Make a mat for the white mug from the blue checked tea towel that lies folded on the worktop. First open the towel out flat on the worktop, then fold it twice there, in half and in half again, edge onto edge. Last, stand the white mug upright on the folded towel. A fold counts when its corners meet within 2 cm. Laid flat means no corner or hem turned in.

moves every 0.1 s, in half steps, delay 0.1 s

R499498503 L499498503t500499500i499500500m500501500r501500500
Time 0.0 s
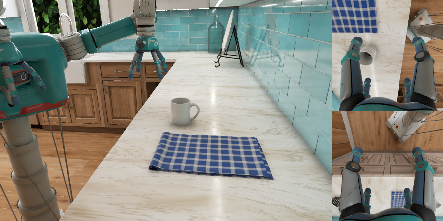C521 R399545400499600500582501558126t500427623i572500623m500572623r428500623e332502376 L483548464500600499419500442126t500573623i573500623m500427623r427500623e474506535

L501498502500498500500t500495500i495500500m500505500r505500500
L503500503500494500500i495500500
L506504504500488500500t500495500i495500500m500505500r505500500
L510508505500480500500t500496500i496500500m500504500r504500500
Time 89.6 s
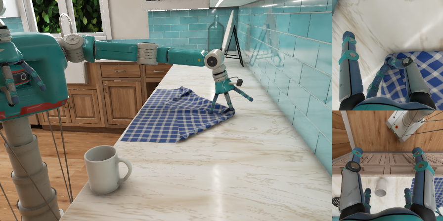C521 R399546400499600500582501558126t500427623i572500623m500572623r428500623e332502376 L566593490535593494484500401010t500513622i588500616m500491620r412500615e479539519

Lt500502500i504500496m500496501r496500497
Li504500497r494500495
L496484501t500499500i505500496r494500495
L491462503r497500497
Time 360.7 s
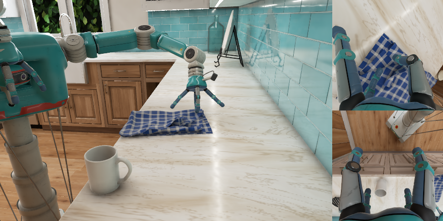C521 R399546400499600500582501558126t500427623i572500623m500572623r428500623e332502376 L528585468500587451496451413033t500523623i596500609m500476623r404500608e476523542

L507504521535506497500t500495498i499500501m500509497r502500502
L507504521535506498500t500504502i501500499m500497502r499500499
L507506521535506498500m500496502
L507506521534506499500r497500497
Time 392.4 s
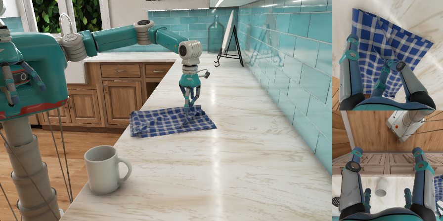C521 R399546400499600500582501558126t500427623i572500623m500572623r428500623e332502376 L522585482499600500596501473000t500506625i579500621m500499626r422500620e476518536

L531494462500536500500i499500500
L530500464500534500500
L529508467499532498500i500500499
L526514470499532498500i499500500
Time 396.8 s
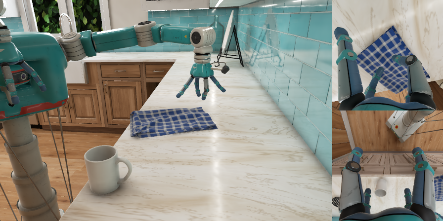C521 R399546400499600500582501558126t500427623i572500623m500572623r428500623e332502376 L531573471500600501527501404030t500522623i594500611m500479623r409500613e479518520

L502500499499494496500m500505500
L503504497498488494500t500495500m500505500
L507508496496482493500t500495500m500505500r497500497
L510510492495474491500t500495500m500505500
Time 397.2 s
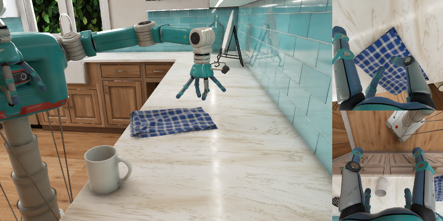C521 R399546400499600500582501558126t500427623i572500623m500572623r428500623e332502376 L532573470502600500531499405021t500517623i596500609m500482623r405500610e479518521

L512512492494470489500t500495500m500505500
L511516490492468488500t500495500m500505500
L512516492492468488500t500495500m500506500
L512514492492468490500t500495500m500506500
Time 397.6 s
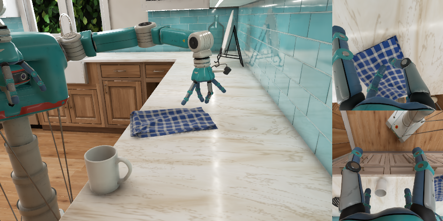C521 R399546400499600500582501558126t500427623i572500623m500572623r428500623e332502376 L535577468510599496551492414010t500511623i596500609m500488623r406500611e479520522

L511514490490468491500t500494500m500506500
L511514490488468489500t500495500m500506500
L510514492488468489500t500496498m500507497
L512514492488470489500t500488493i496500503m500518489r499500499
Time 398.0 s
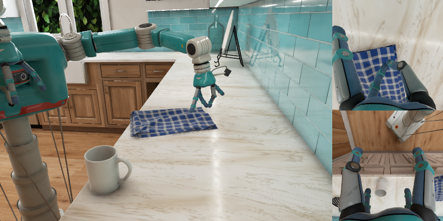C521 R399546400499600500582501558126t500427623i572500623m500572623r428500623e332502376 L538581465519598492569481430000t500505624i596500609m500493624r407500611e479521523

L512514492489470491500t500487492i495500504m500519488r503500503
L512516492487470492500t500493497i495500504m500510495r508500506
L511520490487470492500t500497498i495500504m500506497r505500504
L510524492487472492500i495500504r502500501
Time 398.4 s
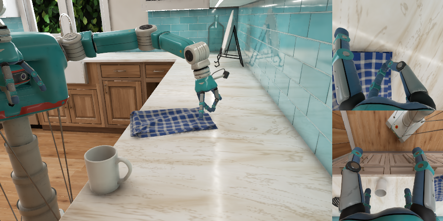C521 R399546400499600500582501558126t500427623i572500623m500572623r428500623e332502376 L541585463528595489582470451000t500504623i592500612m500495624r410500614e479523523

L504534494492482494500i494500504m500505497r499500499
L502542499495492498500r498500498
L502536499497496499500i498500501
L501524502t500497498
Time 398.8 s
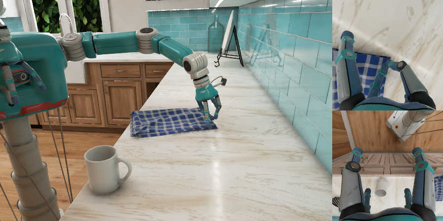C521 R399546400499600500582501558126t500427623i572500623m500572623r428500623e332502376 L543592461533593487587464465000t500504623i586500616m500495624r414500617e479526523

L498518501
L498518501m500505497
L499510503t500489493i501500499m500517489r495500496
Lt500480486i499500501m500527478r496500497
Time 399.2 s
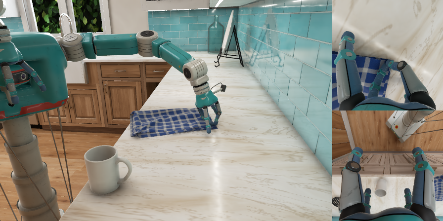C521 R399546400499600500582501558126t500427623i572500623m500572623r428500623e332502376 L543598461533593487587464466000t500505623i586500616m500495623r414500617e480529521

Lt500477482i496500503m500530473r498500499
Lt500477483i495500503r501500500
Li494500503m500530474r501500501
L500500500t500477483i495500503r502500501
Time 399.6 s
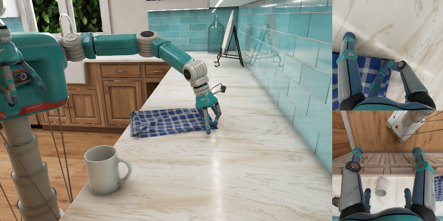C521 R399546400499600500582501558126t500427623i572500623m500572623r428500623e332502376 L543598461533593487587464466000t500504622i584500618m500497622r413500616e480529522

Li495500502r504500503
L508500497i496500502r503500502
L517500494r503500502
L522500490r499500499
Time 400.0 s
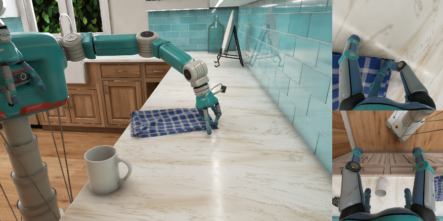C521 R399545400499600500582501558126t500427623i572500623m500572623r428500623e332502376 L543598461534593487587464466000t500504623i577500621m500497622r416500618e480529521

L524500490
L525500492i499500500
L523500492
L521500493
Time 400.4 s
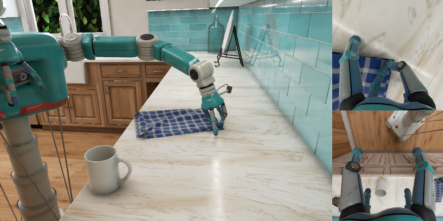C521 R399546400499600500582501558126t500427623i572500623m500572623r428500623e332502376 L548598459533593487587464466000t500504623i576500622m500497622r419500620e480532515

L518500492
L511500496
L504496499
L496480501
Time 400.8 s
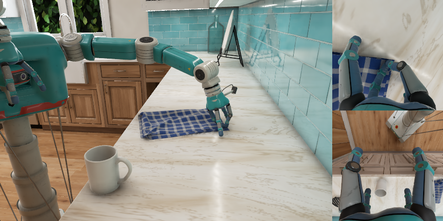C521 R399546400499600500582501558126t500427623i572500623m500572623r428500623e332502376 L552598458533593487587464466000t500504623i575500622m500497622r419500620e479534509

L491464503500502500500t500478483
L484454508503506503500t500485489i506500498m500522483
L479452512507508508500t500501497i514500493m500503495r491500494
L471456514510514516500t500512500i516500490m500489500r486500489
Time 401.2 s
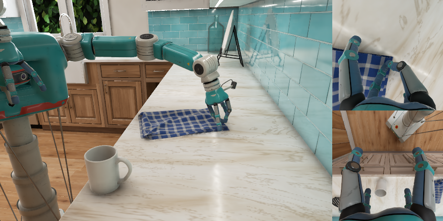C521 R399546400499600500582501558126t500427623i572500623m500572623r428500623e332502376 L551592458532594487587465464000t500503623i576500621m500496623r419500620e480530512

L466460518513518521500t500512501m500487501
L464460519513520521500i509500493r492500493
L464460519512522521500i507500495
L465462521512522521500r495500496
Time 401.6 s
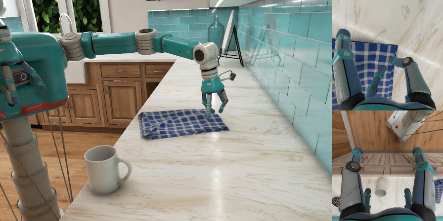C521 R399546400499600500582501558126t500427623i572500623m500572623r428500623e332502376 L543584462518598493585481451016t500515623i592500612m500486623r409500613e480525514

L469466519512518521500t500501500
L477474512508514516500r495500496
L484482508504510511500
L491490505
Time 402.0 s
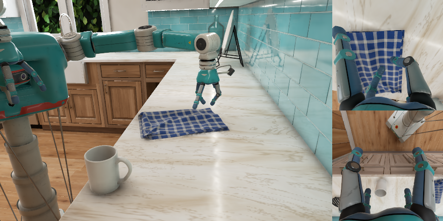C521 R399546400499600500582501558126t500427623i572500623m500572623r428500623e332502376 L537577465503600499578497438020t500517623i595500609m500483623r405500610e479522512

L497494503
hold
hold
L486498496500494500500t500504500m500496500
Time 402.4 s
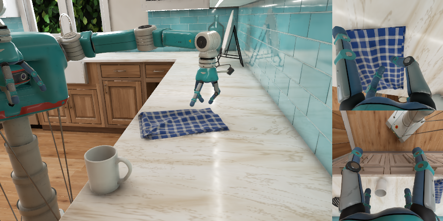C521 R399546400499600500582501558126t500427623i572500623m500572623r428500623e332502376 L535576466500600499577499437020t500517623i595500610m500483623r404500609e479522512

L474500492500486500500t500505500m500495500
L459500486500476500500
L447502482500468500500
L440502480500464500500
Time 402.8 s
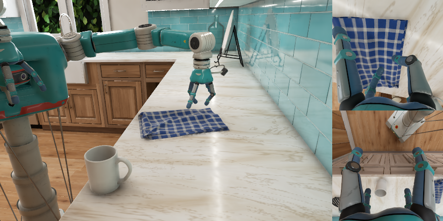C521 R399546400499600500582501558126t500427623i572500623m500572623r428500623e332502376 L529577463500600500585499448029t500521623i595500610m500479623r404500609e479521516

L439502481500464500500
L440502480501466502500e498486511
L440502480501464502500
L440502478500464500500
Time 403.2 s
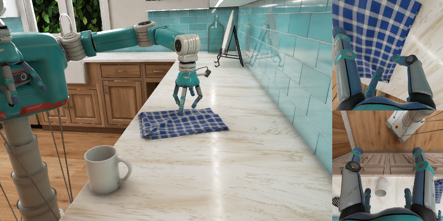C521 R399546400499600500582501558126t500427623i572500623m500572623r428500623e332502376 L516578459500600500596500472030t500522623i595500610m500478623r404500609e479519521

L440502478500464500500
L442504480500464500500
L444508479500464500500
L444512477500466500500
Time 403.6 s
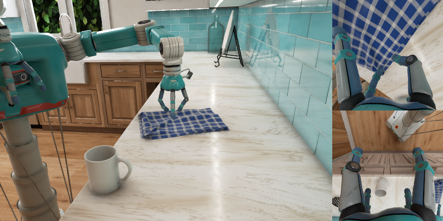C521 R399545400499600500582501558126t500427623i572500623m500572623r428500623e332502376 L503579454501600500600499500030t500522623i595500610m500478623r404500609e479517521

L444514477500466500500
L444516477500464500500
L446516478500466500500
L458514483500472500500
